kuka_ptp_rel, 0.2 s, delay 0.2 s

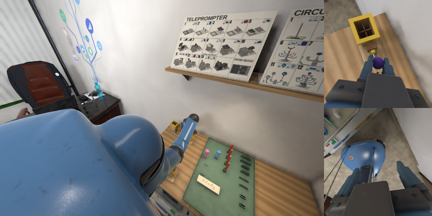R joints 0 -33 141 0 -109 0, 227 -215 848, 0 0 -100, 0 -100 0, 94. L joints 28 37 64 -23 -82 51, 601 595 896, 9 49 -87, 98 -17 1, 27. Torso joints 667. Base. Head 60 35. Camera 74 76 1610, 41 71 -57, 87 -50 0

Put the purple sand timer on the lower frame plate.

L: PTP_REL {A1 0.00, A2 -0.04, A3 0.08, A4 0.01, A5 -0.04, A6 -0.02}
L: GRIP(42.3)
